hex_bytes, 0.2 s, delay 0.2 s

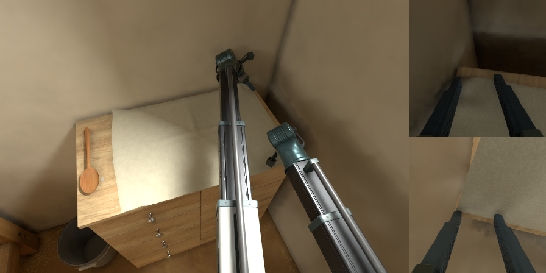R 335 725 505, 46 80 37, -62 -1 78, 48. L 212 722 863, 52 79 33, 53 0 -85, 48. Camera 1624, 1 79 61, 100 -1 0

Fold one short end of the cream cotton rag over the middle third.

8048028077FB81080366E7FE8008068067EC80565D
